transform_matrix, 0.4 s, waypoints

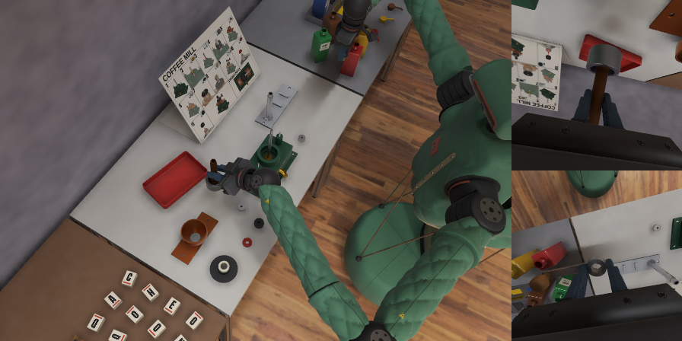R 509 -302 242, 0 0 -100, 38 93 0, 34. L 873 204 166, 80 -34 -50, 40 92 0, 21. Camera 691 897 1384, 4 -51 -86, -99 -15 4
right matrix: -0.927 0.375 -0.001 0.509 0.375 0.927 0.001 -0.302 0.001 0.001 -1.000 0.242; gripper: 0.034
left matrix: -0.458 0.397 0.795 0.873 0.197 0.918 -0.344 0.204 -0.867 -0.001 -0.499 0.166; gripper: 0.021

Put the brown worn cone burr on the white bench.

right matrix: -0.927 0.375 -0.001 0.509 0.375 0.927 0.000 -0.302 0.001 -0.001 -1.000 0.242; gripper: 0.000
left matrix: -0.462 0.381 0.801 0.874 0.191 0.924 -0.330 0.204 -0.866 0.000 -0.500 0.112; gripper: 0.000
